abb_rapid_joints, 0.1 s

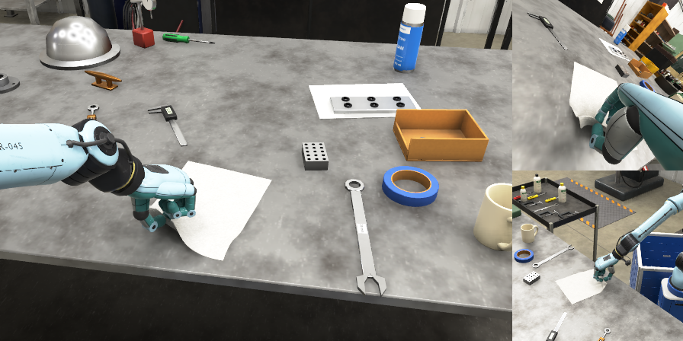R joints 56 3 6 110 -33 28 49, 570 -531 915, 1 -3 -100, 18 -98 3, 0, tips 20 45 128, 23 61 129, 7 52 84, -12 47 74, -25 47 68. Camera -61 -275 1500, 66 -48 -58, -59 -81 0
MoveAbsJ [55.5,3.2,6.4,110.0,-33.3,28.0,49.4], vmax, fine, tool0;
g_MoveTo 0.0;
Set_thumb [20.4,45.0,127.9];
Set_index [22.9,61.1,129.3];
Set_middle [7.4,52.1,83.9];
Set_ring [-12.0,47.5,74.5];
Set_little [-25.0,46.5,67.7];

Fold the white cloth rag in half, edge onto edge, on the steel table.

Set_thumb [23.4,65.9,115.9];
Set_index [26.8,41.9,115.4];
Set_middle [7.4,52.1,80.8];
Set_ring [-12.0,48.5,71.5];
Set_little [-24.4,47.3,65.5];
